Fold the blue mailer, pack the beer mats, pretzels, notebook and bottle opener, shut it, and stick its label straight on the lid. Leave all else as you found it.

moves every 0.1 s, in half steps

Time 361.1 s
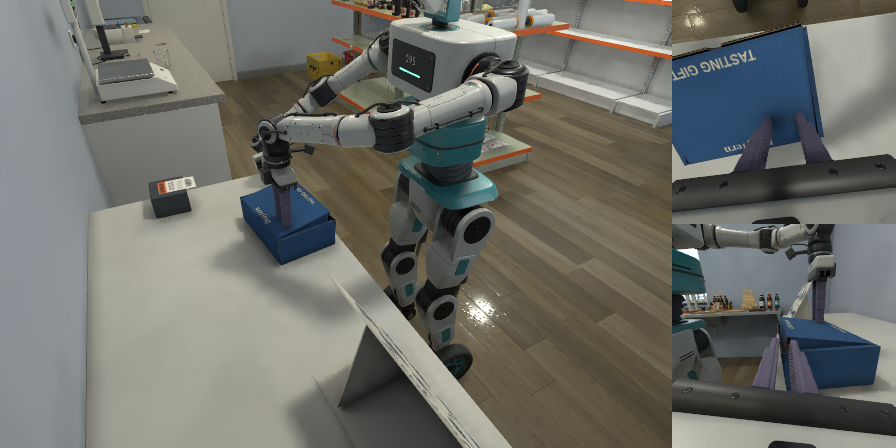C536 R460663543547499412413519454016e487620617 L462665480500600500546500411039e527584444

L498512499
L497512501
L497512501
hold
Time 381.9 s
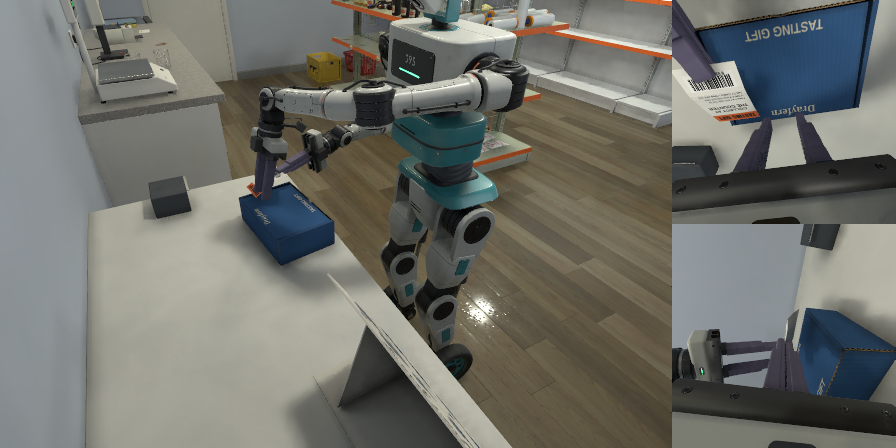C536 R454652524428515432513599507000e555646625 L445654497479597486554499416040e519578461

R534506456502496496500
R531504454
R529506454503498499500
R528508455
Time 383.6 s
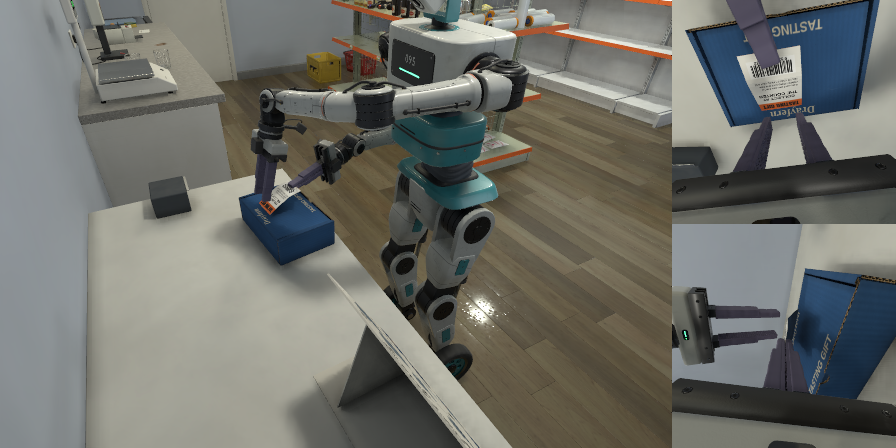C536 R464655509429518432516598510000e563649610 L445655496479597486554499416040e519579461

R500510500 L500510500
R500512500 L499510502e502498501
R500510500 L501510503
R502510501 L502508501
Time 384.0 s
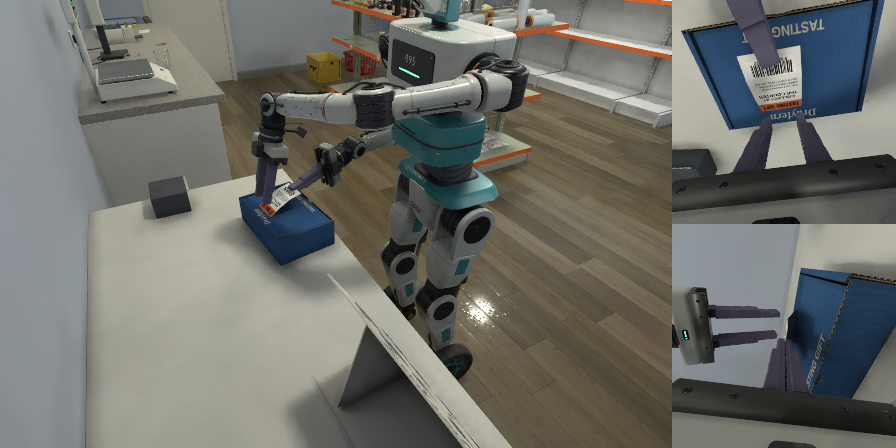C536 R464658509429518432516598510000e564649610 L446657497479597486554499416040e519579461

R502510501 L502510501
R501508503 L502512501
R501508503 L501512503
R502508501 L501512503
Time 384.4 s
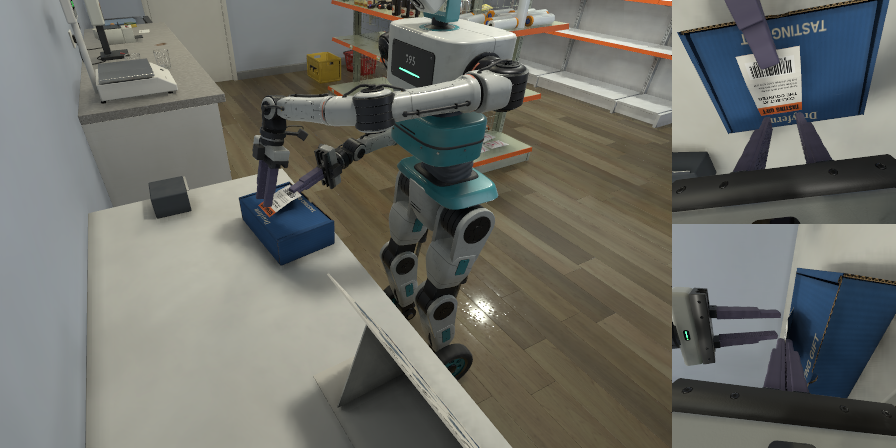C536 R465660510429518432516598510000e564649611 L446660497479597486554499416040e519580462

R500508500 L502512501
R500508500 L502512501
R500508500 L500512500
R500508500e497500501 L502510501
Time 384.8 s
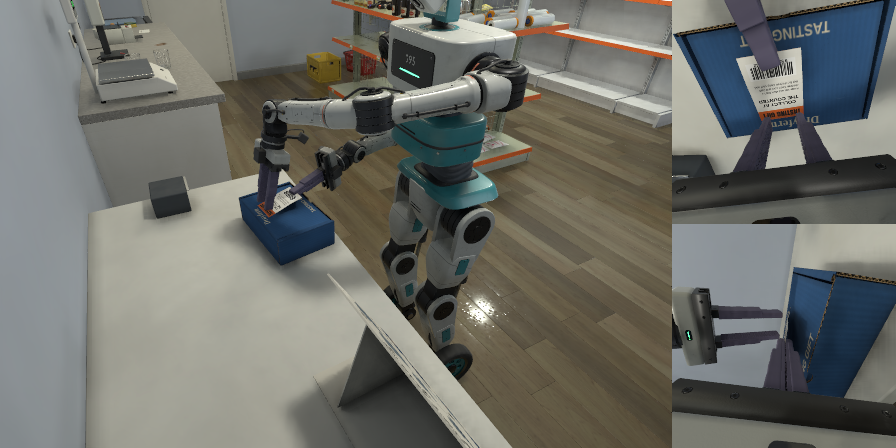C536 R465661510429518432516598510000e564649610 L446662497479597486554499416040e519582462

R501506498e497500503 L504510502
Re497500501
hold
hold
L500502500
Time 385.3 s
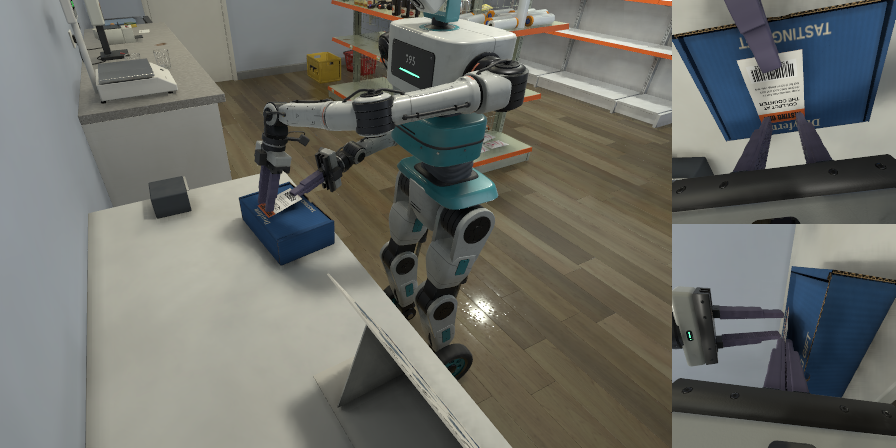C536 R465662510429518432516598510000e564649611 L447664497479597486554499416040e519583462

L500506500
L499508502
L499508502
L500508500
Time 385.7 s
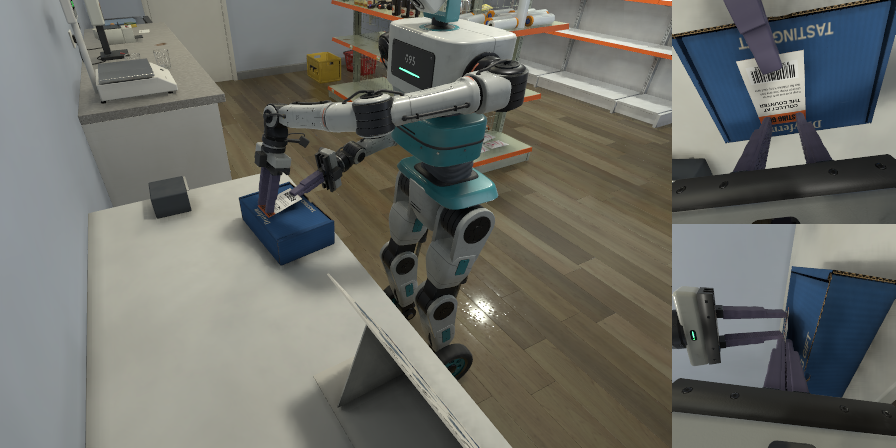C536 R465662510429518432516598510000e564649611 L447665497479597486554499416040e519584462

R500502500 L500508500
L500506500
R500500500 L500506500
L500506500
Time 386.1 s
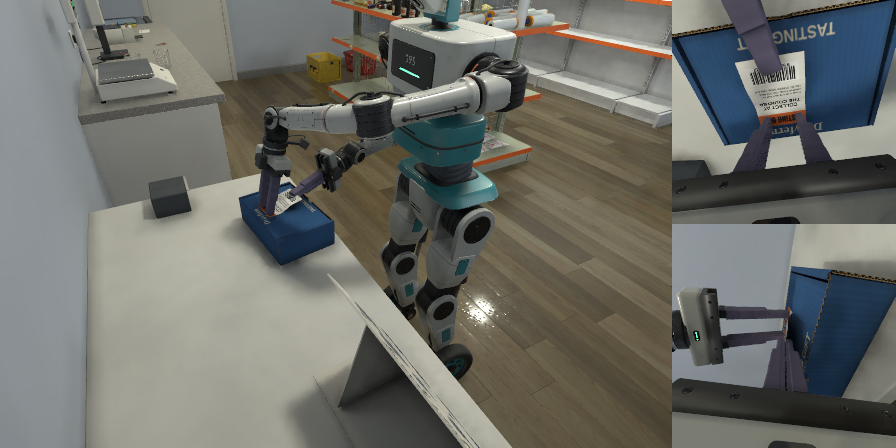C536 R465662510429518432516598510000e564649611 L447666498479597486554499416040e519584463

L498506499
L498508499
hold
L498510499
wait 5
R500500500500500500514
R500500500500500500509
